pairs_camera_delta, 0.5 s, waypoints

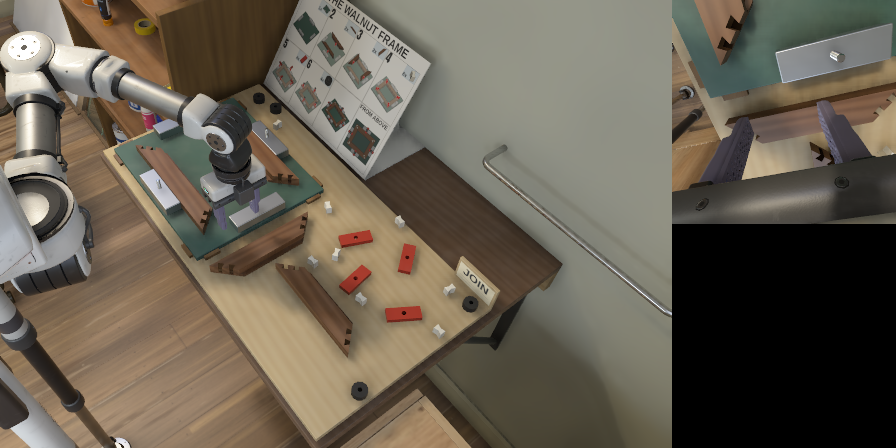R -190 -19 1177, -4 62 79, 79 -46 40, 61. Base. Camera 1028, 5 -62 -78

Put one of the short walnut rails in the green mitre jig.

position x=+145 y=+118 z=-80 rotation rx=-0.1 ry=+0.4 rz=+0.4
